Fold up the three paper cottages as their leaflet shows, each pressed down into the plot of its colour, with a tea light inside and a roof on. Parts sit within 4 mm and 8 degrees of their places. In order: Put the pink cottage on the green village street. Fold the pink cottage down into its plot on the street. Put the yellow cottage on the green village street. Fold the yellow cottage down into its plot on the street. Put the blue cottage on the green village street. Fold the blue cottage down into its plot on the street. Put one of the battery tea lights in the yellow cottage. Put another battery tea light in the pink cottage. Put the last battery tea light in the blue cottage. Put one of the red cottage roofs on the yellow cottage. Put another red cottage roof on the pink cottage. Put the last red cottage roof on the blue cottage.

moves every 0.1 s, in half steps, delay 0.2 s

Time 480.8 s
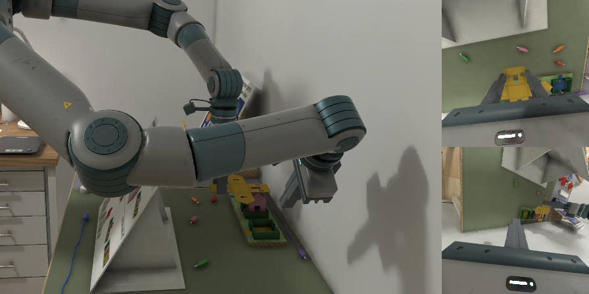C517 R536603492486576564483435574000e462562434 L506628571500600500486500599057e463526637

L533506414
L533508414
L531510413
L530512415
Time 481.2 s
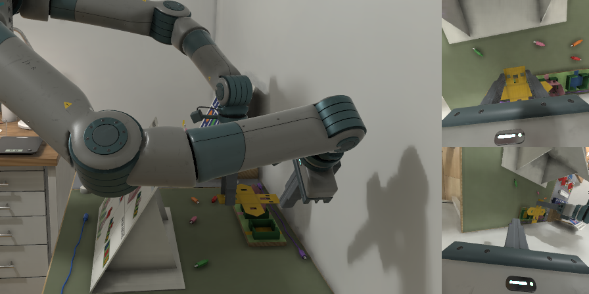C517 R536603492486576564483435574000e462562435 L512630556500600500486500599057e467530622

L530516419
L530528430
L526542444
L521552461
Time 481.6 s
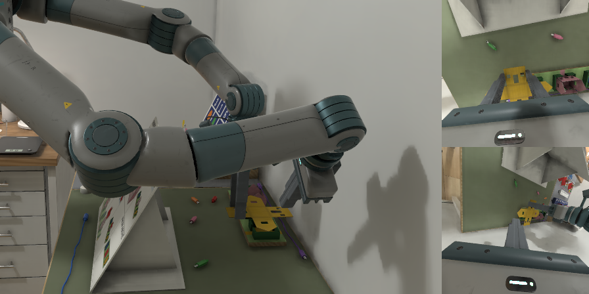C517 R536603492486576564483435574000e462562435 L517632542500600500486500599057e468534605

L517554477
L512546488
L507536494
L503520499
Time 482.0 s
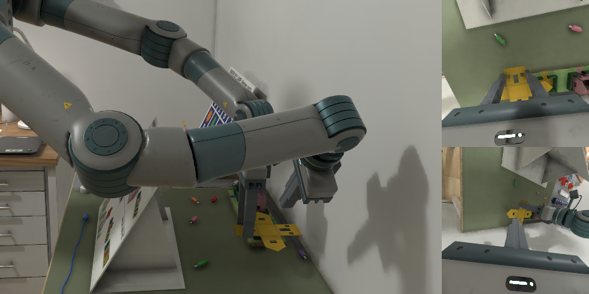C517 R536603492486576564483435574000e462562435 L521640534499600500486500599057e465541591

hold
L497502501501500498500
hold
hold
